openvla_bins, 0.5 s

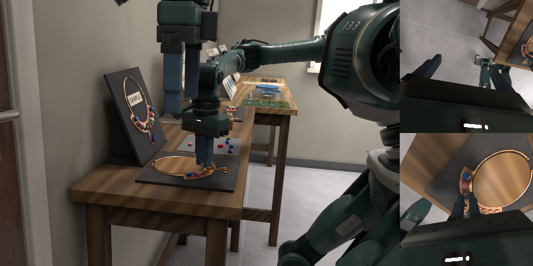R 9 69 900, -3 96 27, -78 -19 60, 12. L -23 -51 506, -4 96 26, 16 -25 95, 110. Base. Camera 349, 4 -96 -26

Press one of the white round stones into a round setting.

128 141 131 128 128 128 18 128 128 128 128 128 128 255 128 128 128
